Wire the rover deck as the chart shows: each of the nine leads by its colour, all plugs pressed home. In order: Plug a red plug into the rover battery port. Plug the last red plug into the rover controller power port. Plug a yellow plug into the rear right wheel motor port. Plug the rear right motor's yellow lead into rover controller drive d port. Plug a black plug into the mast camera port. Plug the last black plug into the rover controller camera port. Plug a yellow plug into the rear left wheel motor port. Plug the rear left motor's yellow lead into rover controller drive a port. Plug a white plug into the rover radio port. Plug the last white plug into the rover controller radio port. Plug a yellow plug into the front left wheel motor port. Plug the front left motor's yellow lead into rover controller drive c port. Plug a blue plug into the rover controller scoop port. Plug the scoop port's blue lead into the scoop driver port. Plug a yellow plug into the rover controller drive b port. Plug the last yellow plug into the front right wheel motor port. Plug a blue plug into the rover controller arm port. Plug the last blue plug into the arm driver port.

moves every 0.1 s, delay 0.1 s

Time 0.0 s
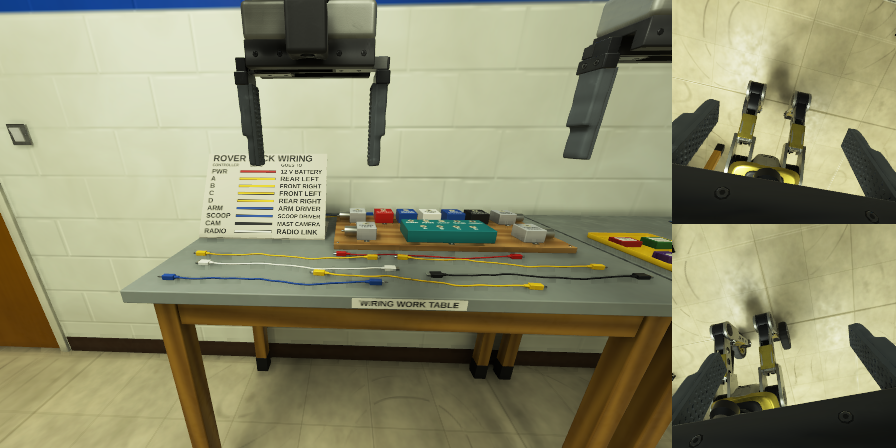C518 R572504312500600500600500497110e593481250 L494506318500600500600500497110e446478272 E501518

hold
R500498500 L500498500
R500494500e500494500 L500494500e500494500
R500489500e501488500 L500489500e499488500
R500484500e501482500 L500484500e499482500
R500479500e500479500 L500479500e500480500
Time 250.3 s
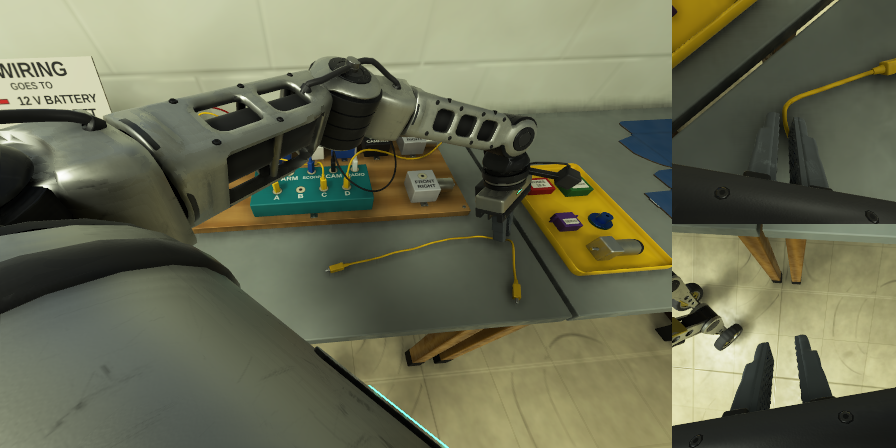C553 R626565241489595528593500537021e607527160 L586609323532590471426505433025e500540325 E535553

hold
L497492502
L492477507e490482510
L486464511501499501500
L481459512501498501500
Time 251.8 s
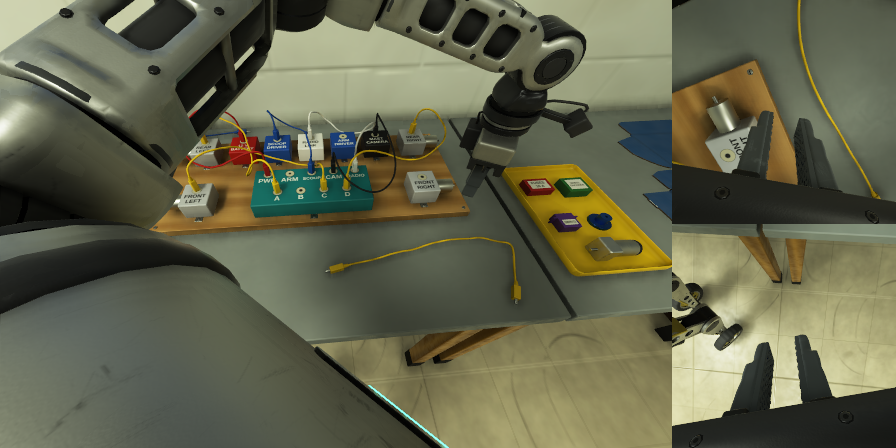C553 R626565241489595528593500537021e607527159 L560584333504600503453504412021e489509330 E535553

L470499496505488514500e502487494
L470499495505488514500e504488493
L470499494504488514500e502491495
L470499493503488514500e503494496
L470499491503488514500e504495496
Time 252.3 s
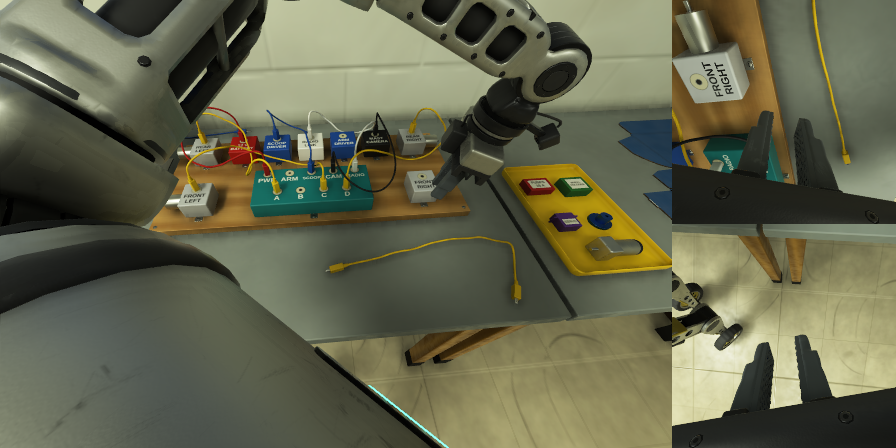C553 R626565241489595528593500537021e607527160 L544583331477597509473503404021e489503328 E535553

L470499490502489515500e504497496
L471500489501489515500e503502499
L471502488501488514500e501508503
L472505486500488514500e501512505
L474507485499488514500
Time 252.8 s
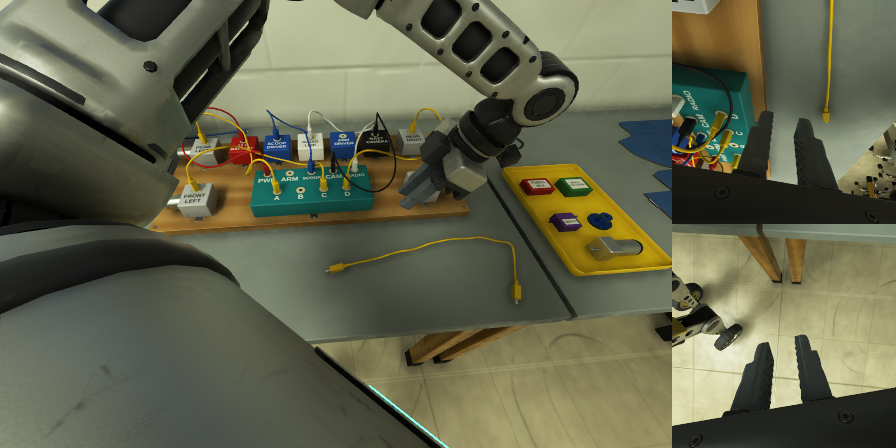C553 R626565241489595528593500537021e607527159 L528583325451587505494502400021e490502327 E535553

L477510485499488515500
L479513484499488515500
L482515484498488514500
L485516484497488513500
L488518484497488513500
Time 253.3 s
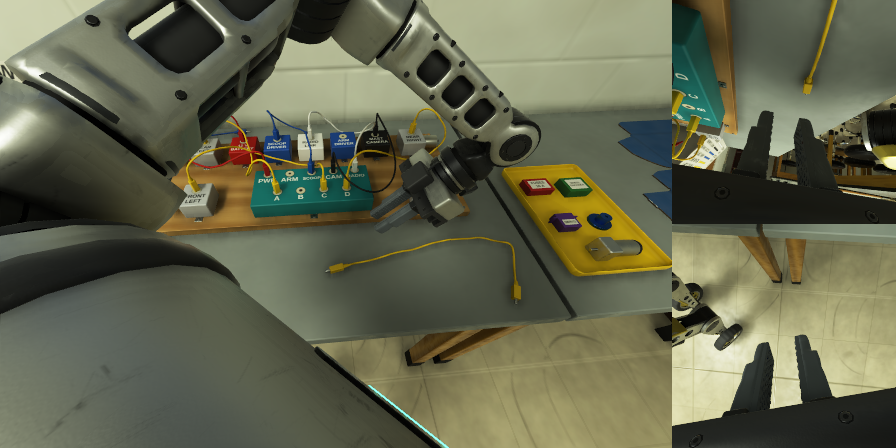C553 R626565241489595528593500537021e607527159 L516590316430571489516500401021e493511328 E535553

L490520484496488514500
L491521487497491510500e510523497
L490520492499496505500
L492515496
L495507498
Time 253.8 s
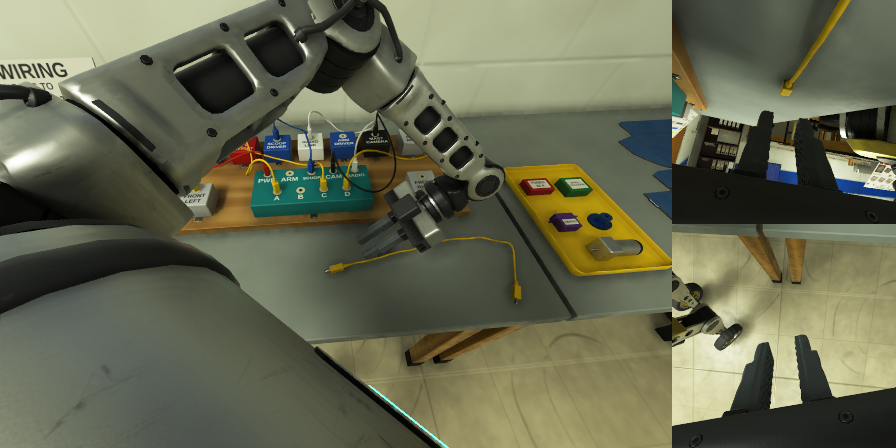C553 R626565241489595528593500537021e607527159 L511600310422557475531501405021e498523327 E535553

L499502500
hold
hold
L489507496499499500500e488508508
L478515492e481512512
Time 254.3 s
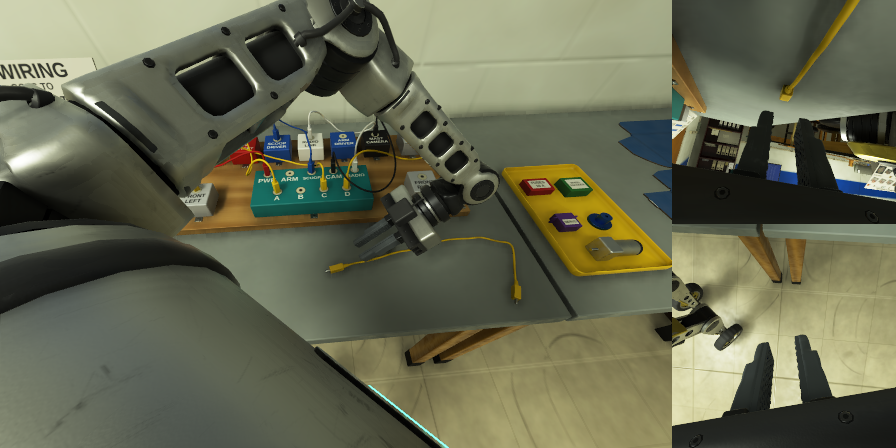C553 R626565241489595528593500537021e607527159 L510601310422557475531501405021e497524328 E535553

L476519493e484511510
L483517494e489512506
L489513496e490513505
L493511498e493510503
Le495507502
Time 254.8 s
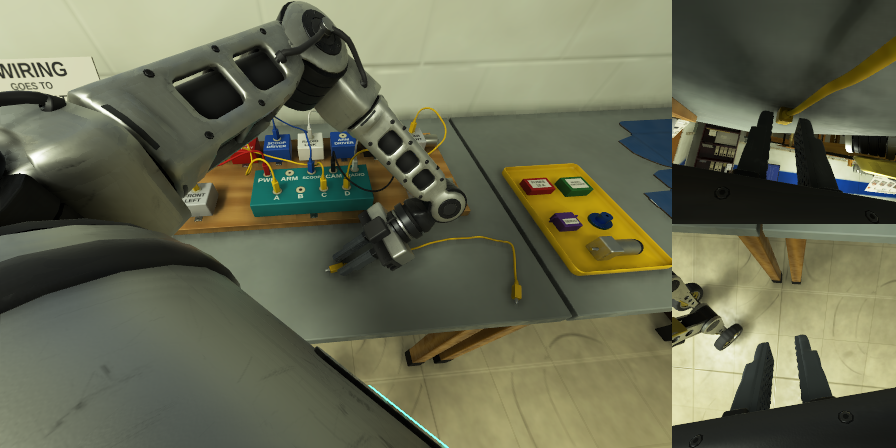C553 R626565241489595528593500537021e607527160 L500610306422557474531500405021e490531332 E535553

hold
L500501500
hold
L500501500500500499479
hold
hold
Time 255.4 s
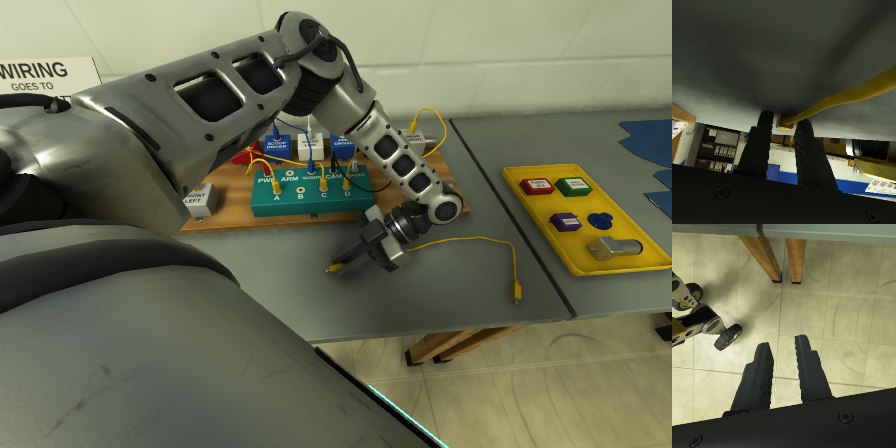C553 R626565241489595528593500537021e607527160 L500610306422557474531500405017e489532333 E535553

hold
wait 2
L504485499502498497500
L507469499503497492500
L507460499504496487500e478459508
L505459499506494485500
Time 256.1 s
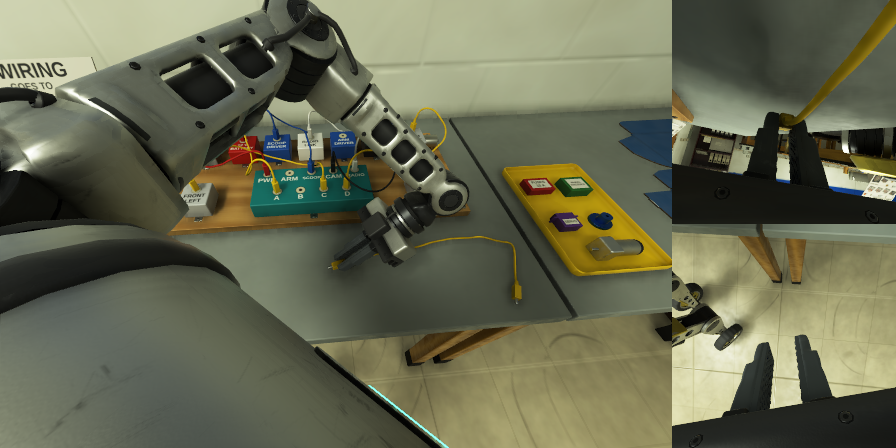C553 R626565241489595528593500537021e607527159 L501604306426562474533500406011e485527334 E535553

L504458499507493484500
L502458500507493484500
L501458501507494484500
L501458502507494484500e460468495
L502457503508494485500e461470492
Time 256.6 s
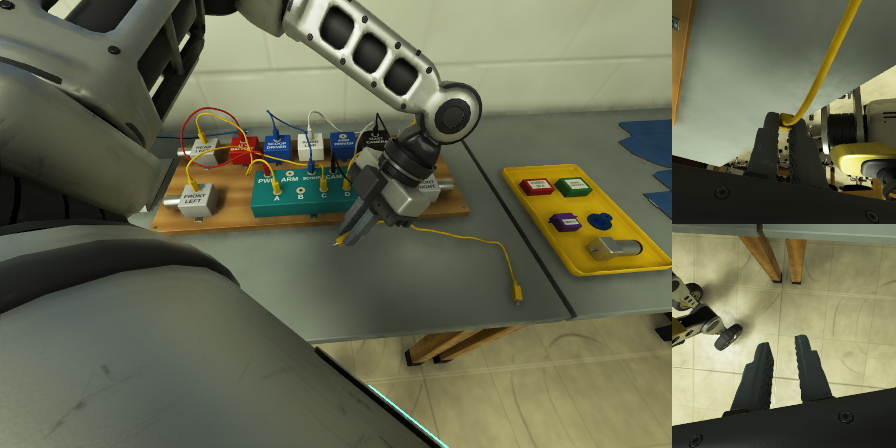C553 R626565241489595528593500537021e607527159 L503582306452584477544500410011e466506337 E535553

L502457505509494485500e461475490
L498459510509494485500e457481489
L493463516509494485500
L486472524510494485500
L480481531510494486500
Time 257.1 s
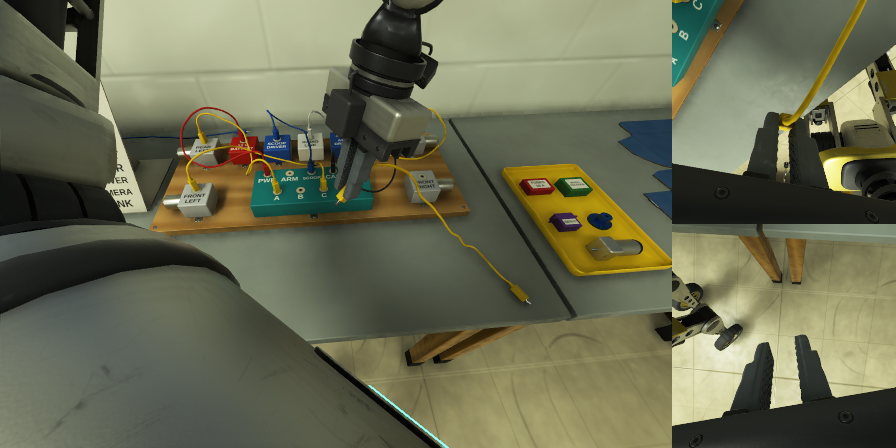C553 R626565241489595528593500537021e607527160 L502559311481597488554500416011e443494332 E535553

L476491536510494486500
L474498538511493486500
L474506539512493486500
L476514537512494487500
L480524533513494487500
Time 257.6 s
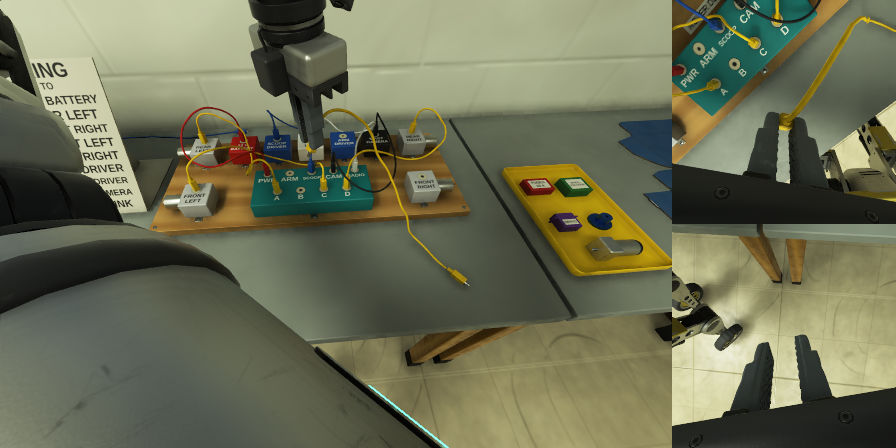C553 R626565241489595528593500537021e607527159 L490555329509599507564499423011e413508324 E535553

L484533528513494487500
L489539521513494487500
L493542516513493488500
L494542513513493488500
L495540511512495489500e483516472
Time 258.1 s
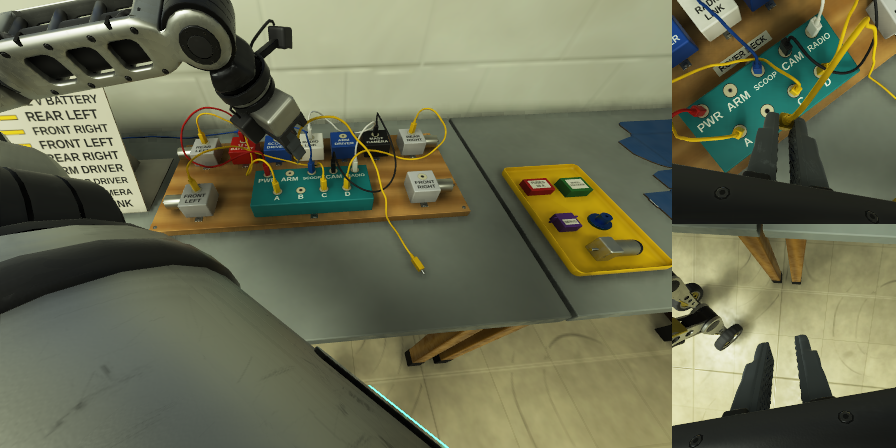C553 R626565241489595528593500537021e607527159 L482573343530590532573500431011e395530311 E535553

L497534506508497493500e490503484
L499527500e498496497
L500515499e501496502
hold
L500501500
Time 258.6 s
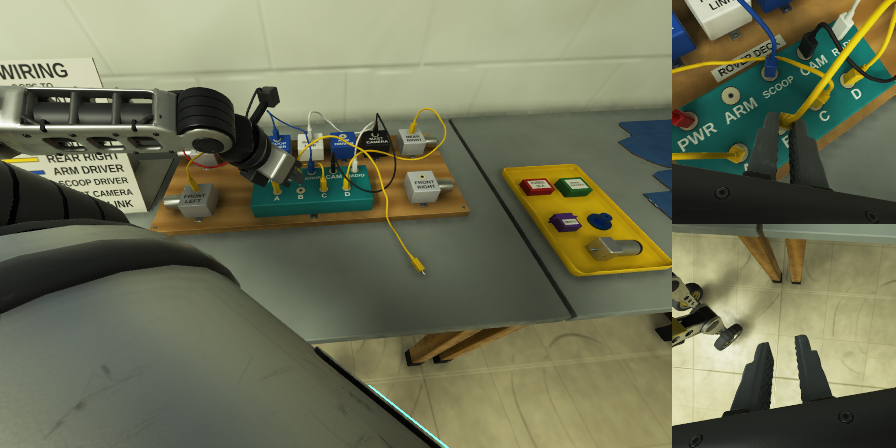C553 R626565241489595528593500537021e607527159 L480589346537582544576500435011e391534304 E535553

hold
hold
L500505499
L500510499
L500510500
L500507500
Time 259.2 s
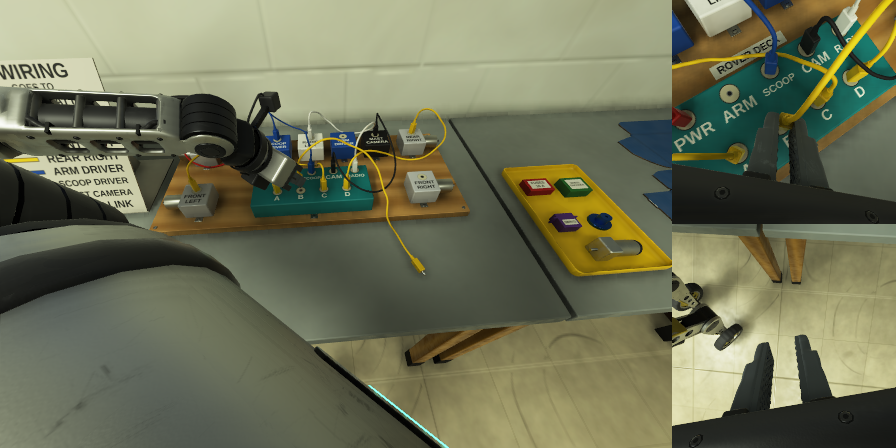C553 R626565241489595528593500537021e607527159 L480591346537582544576500435011e391533304 E535553

L500507500
L500508500
L500507500
hold
hold
